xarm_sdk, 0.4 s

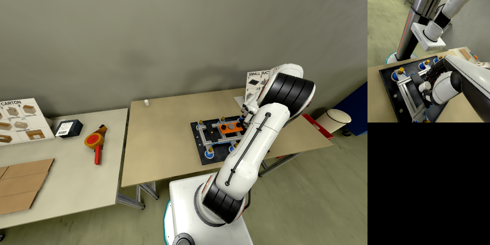R 415 -356 134, 1 -1 -100, -53 85 -1, 27, tips 19 42 176, 34 90 178, 9 91 178, -14 59 81, -31 59 73. Base. Camera 16 140 726, 62 -12 -78, -19 -98 0
arm.set_servo_cartesian([414.7, -356.2, 134.0, -179.5, 0.1, -147.9])
arm.set_gripper_position(169)
arm.move_thumb(18.7, 42.3, 175.9)
arm.move_index(34.1, 90.1, 177.5)
arm.move_middle(8.7, 91.3, 178.0)
arm.move_ring(-13.8, 58.7, 81.0)
arm.move_little(-31.4, 59.1, 73.5)
base.move(0.0, 0.0, 0.0)

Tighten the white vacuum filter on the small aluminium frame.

arm.set_servo_cartesian([415.8, -354.5, 134.1, -180.0, -0.1, -107.3])
arm.set_gripper_position(228)
arm.move_thumb(20.6, 37.3, 176.9)
arm.move_index(34.1, 95.1, 177.5)
arm.move_middle(8.7, 96.3, 178.0)
arm.move_ring(-13.8, 57.7, 87.0)
arm.move_little(-30.2, 55.8, 80.7)
base.move(-0.1, 0.0, 0.0)
